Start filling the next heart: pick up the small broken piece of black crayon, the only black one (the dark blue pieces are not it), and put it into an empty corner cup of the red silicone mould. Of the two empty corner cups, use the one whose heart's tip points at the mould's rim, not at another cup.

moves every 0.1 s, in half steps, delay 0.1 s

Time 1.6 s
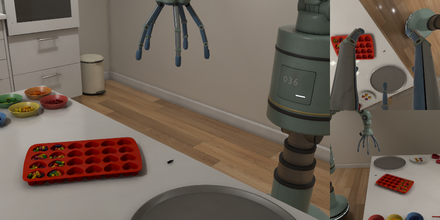C522 R503565510500600500571500430182t500400692i595469692m559581692r441581692l405469692e547470532

hold
R500502500t500506500i494502500m497495500r503495500l506502500
R501506498499498502500t500512500i489504500m493491500r507491500l511504500
R502512496t500511500i489504500m493491500r507491500l511504500
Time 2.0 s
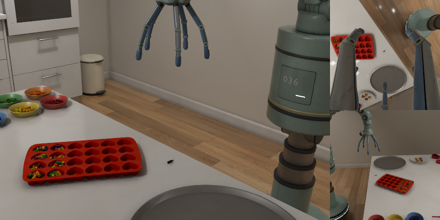C522 R503565510500600500571500430182t500401692i594470692m558580692r442580692l406470692e547470532

R504520493496496503500t500508500i490503500m494491500r506491500l510503500
R504530493495494506500t500506500i490503500m494491500r506491500l510503500
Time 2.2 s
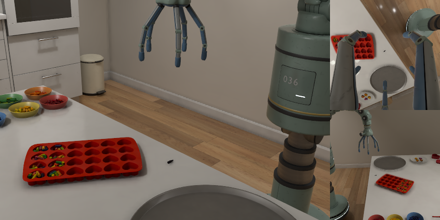C522 R503566510499600500572500430165t500411692i584473692m552572692r448572692l416473692e548470532

R504538491494492508500t500505500i490503500m494491500r506491500l510503500
R505544489494490508500t500506500i490503500m494491500r506491500l510503500
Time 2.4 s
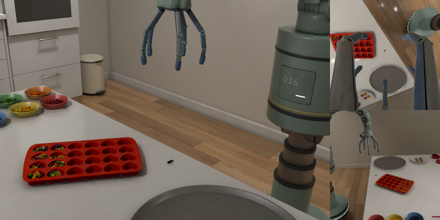C522 R504570509497600498573500432154t500415692i579474692m549567692r451567692l421474692e548470532

R508554488494490508500t500507500i490503500m494491500r506491500l510503500
R510562489493490510500t500508500i490503500m494491500r506491500l510503500
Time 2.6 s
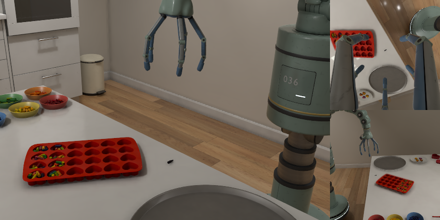C522 R504575508495600495576501435143t500419692i572477692m545561692r455561692l428477692e549472532

R512570490492490512500t500508500i489503500m493491500r507491500l511503500
R509574491492490512500t500509500i489503500m493491500r507491500l511503500
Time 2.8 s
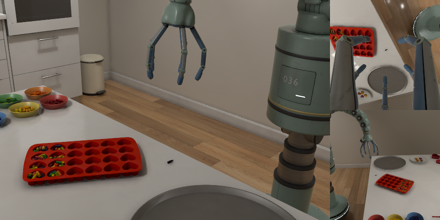C522 R505583506491599492579502438127t500425692i564479692m539554692r461554692l436479692e550475532

R509576491492490512500t500509500i489504500m493491500r507491500l511504500
R509578491493490510500t500509500i489504500m493491500r507491500l511504500
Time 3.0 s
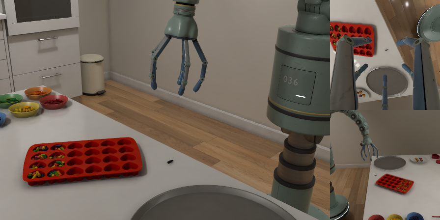C522 R506592505488599489581503441113t500431692i557481692m535548692r465548692l443481692e549480532

R507578490493490510500t500509500i489504500m493490500r507490500l511504500
R508580493493490510500t500510500i489504500m493490500r507490500l511504500
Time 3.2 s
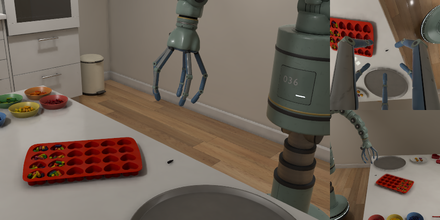C522 R506598504485598487582505444103t500436692i552483692m532544692r468544692l448483692e549482532

R506580492492490512500t500510500i488504500m493490500r507490500l512504500
R503580490492490512500t500511500i488504500m493490500r507490500l512504500
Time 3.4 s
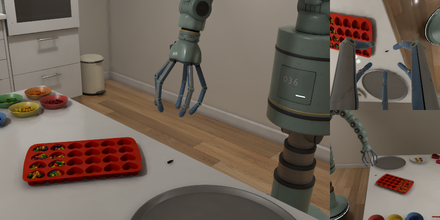C522 R507608502482597483585506447085t500444692i543486692m526536692r474536692l457486692e547491532

R503580490492490512500t500512500i488504500m493490500r507490500l512504500
R500574491493490510500t500512500i488504500m492490500r508490500l512504500
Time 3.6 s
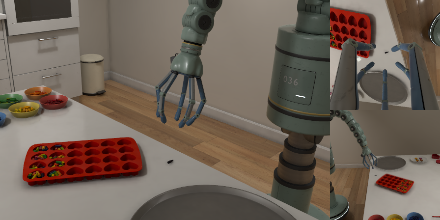C522 R507615501480596480586508450074t500449692i537488692m523532692r477532692l463488692e546494532

R496566489494492508500t500512500i488504500m492490500r508490500l512504500
R492554489494494508500t500513500i489503500m493491500r507491500l511503500
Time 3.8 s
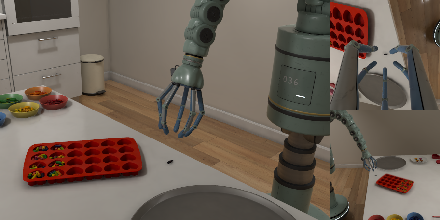C522 R507623500478595477588509453058t500457692i530490692m518525692r482525692l470490692e544502533

R494550490495496506500t500513500i494502500m496495500r504495500l506502500
R494540490496496504500t500513500i497501500l503501500
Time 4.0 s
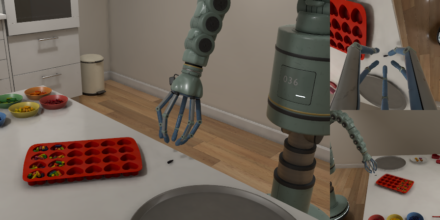C522 R507629499477594475589510455042t500465692i523493692m514519692r486519692l477493692e543508533

R495530493498498504500t500504499i494502498m496495498r504495498l506502498
R493522496t500513495i480506492m488483492r512483492l520506492
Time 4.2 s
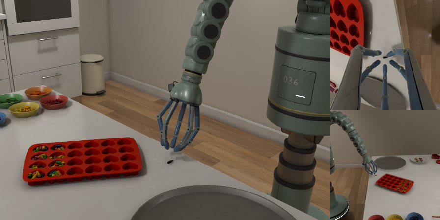C522 R506634497476593473589510456033t500474692i520493692m512517692r488517692l480493692e543513534

R496516500t500502500i499500500m499499500r501499500l501500500
R498510499t500510498i492503497m495493497r505493497l508503497
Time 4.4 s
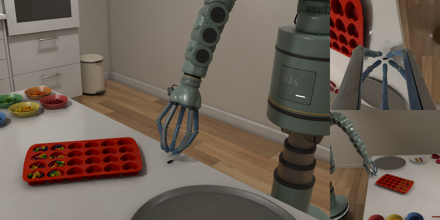C522 R505636497475593472589511456020t500477690i513496689m508511689r492511689l487496689e544516534

Rt500497503i511496504m507509504r494509504l489496504
hold
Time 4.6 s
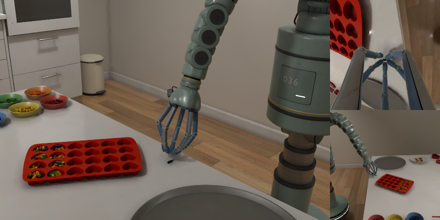C522 R505637497475593473589511456012t500484690i510497688m506508689r494508689l490497688e545518533

Rt500496502l491497503
hold
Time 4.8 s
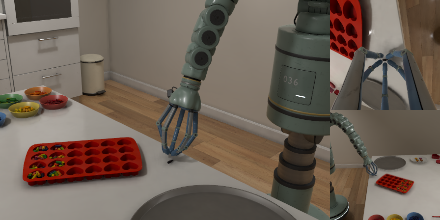C522 R505637497475593473589511456026t500480692i518494691m511515691r489515691l482494691e545518533

R499500497
R499502493
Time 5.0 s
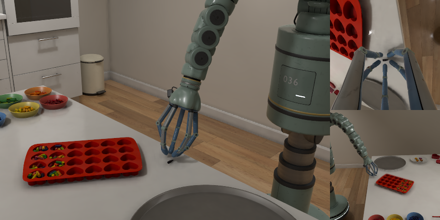C522 R505637497475593473589511456027t500480692i519494692m512516692r489516692l481494691e545518533

R496502489
R495502488
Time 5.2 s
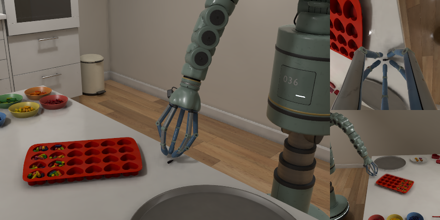C522 R505637496475593473589511456028t500480692i519494692m512516692r488516692l481494691e545518532

R495502488
R496502489
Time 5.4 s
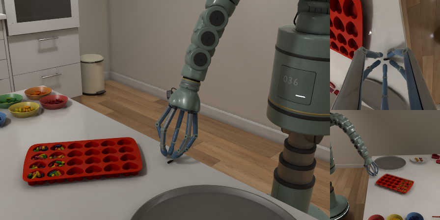C522 R504637495475593473589511456028t500480692i519494692m512516692r488516692l481494691e545518531

R498504490
R498506490
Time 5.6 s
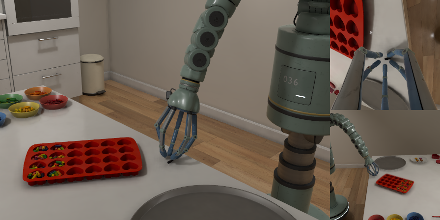C522 R504637494475593473589511456028t500480692i519494692m512516692r488516692l481494691e546519530

R496506489
R495506491
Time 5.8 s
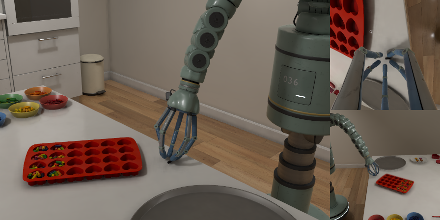C522 R504638493475593473589511456028t500480692i519494692m512516692r488516692l481494691e546520528

R497506492
R497506492
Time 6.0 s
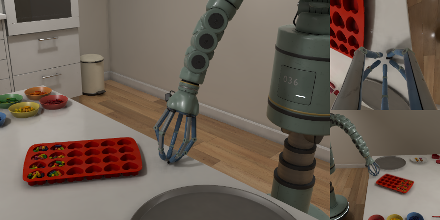C522 R503639492475593473589511456028t500480692i519494692m512516692r488516692l481494691e546521527

R498506495
R498508499
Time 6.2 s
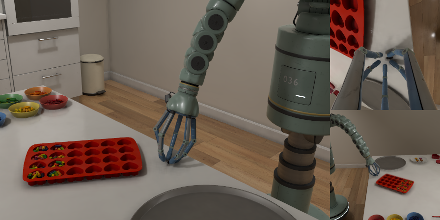C522 R503639491475593473589511456028t500480692i519494692m512516692r488516692l481494691e547521526

R500508500
R500500500
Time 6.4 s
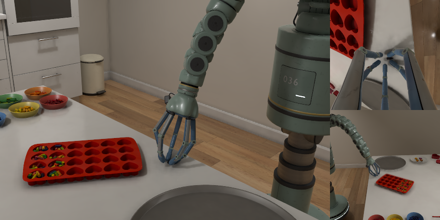C522 R503640491475593473589511456027t500480692i518494691m511516691r488516692l481494691e547522525

hold
hold
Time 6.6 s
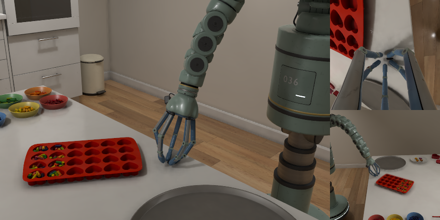C522 R503640491475593473589511456027t500480692i519494691m511516691r488516692l481494691e547522525

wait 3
Rt500504500i498501500m499498500r502497500l503501500
R502502501t500509500i492502500m495493500r503495500l508503500
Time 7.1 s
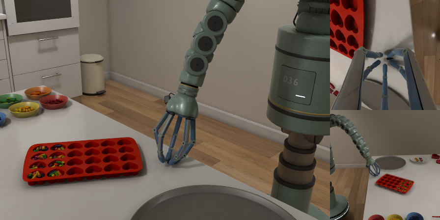C522 R503640491475593473589511456027t500480692i519494691m511516691r488516692l481494691e547522525

R500504500t500506500i490503500m494492500l510503500
R500504500t500506500i495501500m497496500r503495500l505502500
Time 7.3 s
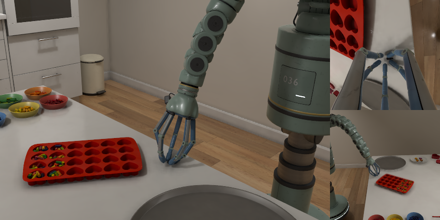C522 R503640491475593473589511456021t500484692i516495691m510514691r490514692l484495692e547522526

Rt500501500i499500500r501498500l501500500
Rt500506498i493502497m495493497r505494497l506502497
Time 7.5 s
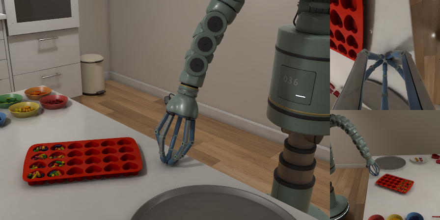C522 R503640491475593473589511456013t500488692i512496692m507510692r492511692l490497692e547522525

Rt500512495i484505493m490486493r509487493l515505493
Rt500517493i476508489m485479489r513481490l522507490
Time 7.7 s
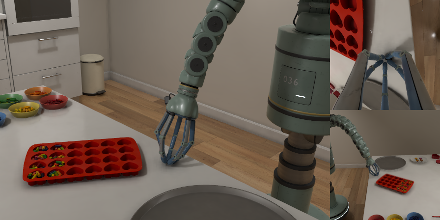C522 R503640491475593473589511456010t500490691i512496691m507510692r493509691l490497691e547523525

Rt500515493m486480489r512484491l520507490
Rt500512494r510486492l519506491
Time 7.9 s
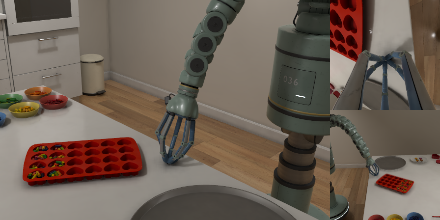C522 R503641491475593473589511456002t500494690i510497691m506508691r496505689l493498690e547523525

Rt500509496i482506492m489485492r507490494l515505493
R500498500t500511495i479507490m487482490r509487492l519506491
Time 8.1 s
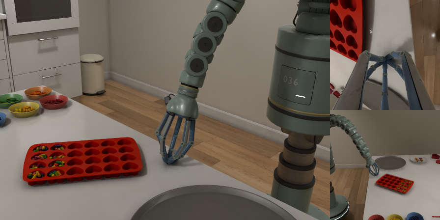C522 R503641491475593473589511456001t500495690i510497691m506508691r497504689l493498690e547523525

Rt500512494i478507489m486481489r510486491
R500496500i477507489r510486492
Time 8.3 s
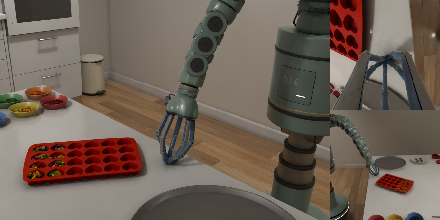C522 R503640491475593473589511456001t500495690i510497691m506508691r497504688l493498690e547522525

R500494500l520506490
R498488499
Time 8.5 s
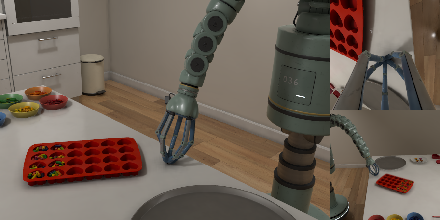C522 R503640491475593473589511456001t500495690i510497691m506508691r497504688l493498690e547522526

R495478502
R488464507500502500500
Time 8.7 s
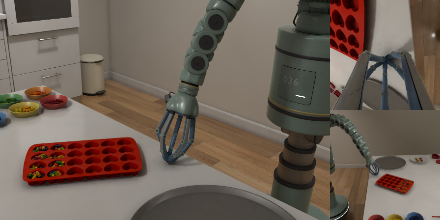C522 R503638491475593473589511456001t500495690i510497691m506508691r497504688l493498690e547521526

R477454515500506500500
R453452528500510500500
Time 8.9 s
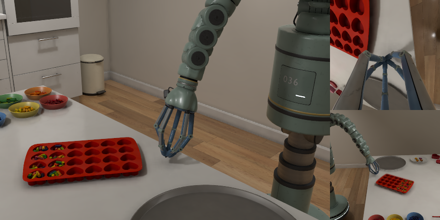C522 R501634492474593473589512455001t500495690i510497691m506508691r497504688l493498690e546518527

R432456538500514500500
R418470549500518500500
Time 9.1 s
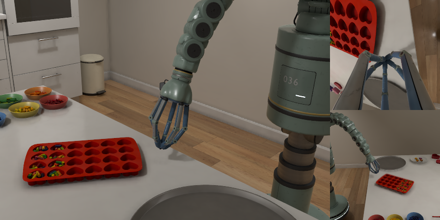C522 R495629495473593474587512451001t500495690i510497691m506508691r497504688l493498690e545514530

R416486552500518500500
R412498552501518503500
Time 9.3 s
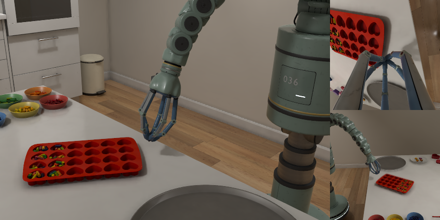C522 R486626501471593476583511445001t500495690i510497691m506508691r497504688l493498690e542514532

R417512550502518501500
R430520541500516500500
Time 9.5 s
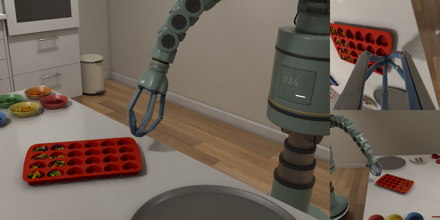C522 R477626506470593478580511440001t500495690i510497691m506508691r497504688l493498690e539517533

R446526532501512503500
R470526521
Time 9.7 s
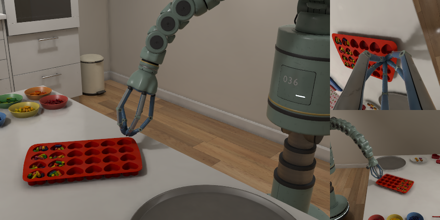C522 R470629510470593479576510436001t500495690i510497691m506508691r497504688l493498690e535522534

R486520506
R498514504499502502500
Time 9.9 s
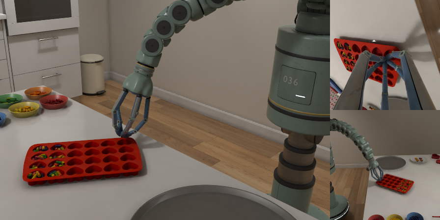C522 R467631512469593480575512435000t500495690i510497691m506508691r497504688l493498690e534527534

hold
hold
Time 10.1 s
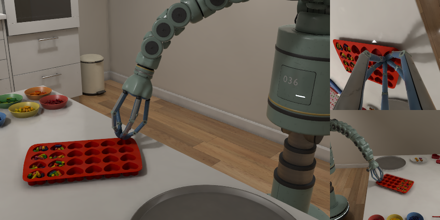C522 R467632512468593480575512435000t500495690i510497691m506508691r497504688l493498690e534528534

hold
R498504499
